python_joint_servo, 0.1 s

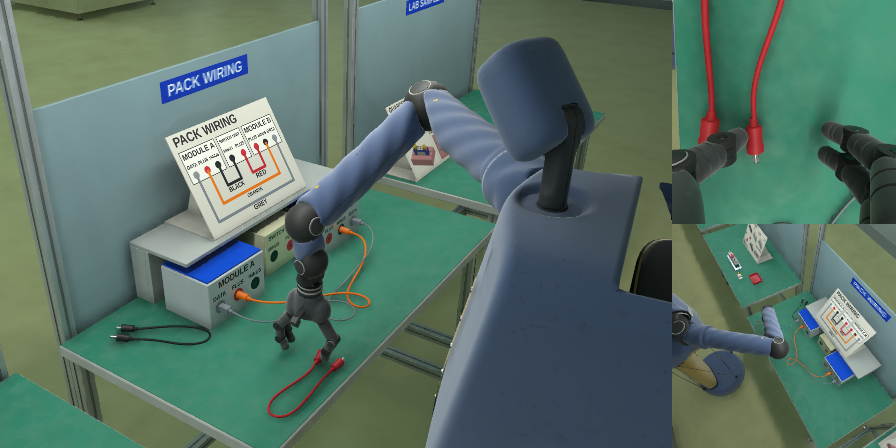R joints 97 51 -123 122 -67 -17 159, 611 -321 36, 10 -7 -99, 99 -1 10, 80, tips 0 -52 177, 15 51 178, -15 50 178. Torso joints 797. Base. Camera -49 917 1124, 38 -80 -47, -90 -43 1
arm.servo_j([1.699, 0.894, -2.139, 2.138, -1.163, -0.301, 2.774])
arm.gripper.move(0.080)
arm.move_thumb(0.000, -0.052, 0.177)
arm.move_index(0.015, 0.051, 0.178)
arm.move_middle(-0.015, 0.050, 0.178)
torso.move(0.797)
base.move(0.000, 0.000, 0.000)

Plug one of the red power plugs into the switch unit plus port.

arm.servo_j([1.694, 0.891, -2.134, 2.105, -1.150, -0.292, 2.746])
arm.move_thumb(0.000, -0.051, 0.176)
base.move(0.000, 0.000, -0.001)
